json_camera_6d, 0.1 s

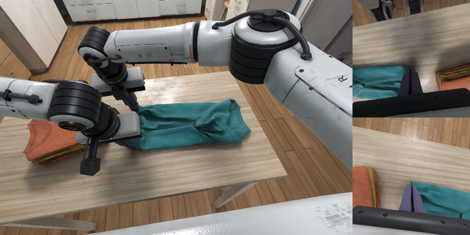R -147 -39 569, 5 40 92, 99 -16 2, 4. L -135 79 488, 7 37 93, -99 17 0, 3. Base. Head -8 54. Camera 1277, 0 -59 -81
{"right": {"position": [-0.147, -0.039, 0.569], "rotation": [-0.151, -0.904, 0.401, 0.987, -0.157, 0.018], "gripper": 0.004}, "left": {"position": [-0.135, 0.079, 0.488], "rotation": [0.154, 0.913, -0.379, -0.986, 0.168, 0.004], "gripper": 0.003}, "base": [0.000, 0.000, 0.000], "head": [-0.139, 0.942]}

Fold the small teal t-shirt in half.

{"right": {"position": [-0.135, -0.050, 0.556], "rotation": [-0.150, -0.897, 0.417, 0.988, -0.152, 0.028], "gripper": 0.003}, "left": {"position": [-0.122, 0.068, 0.476], "rotation": [0.158, 0.908, -0.388, -0.984, 0.178, 0.016], "gripper": 0.003}, "base": [0.000, 0.000, 0.000], "head": [-0.138, 0.941]}
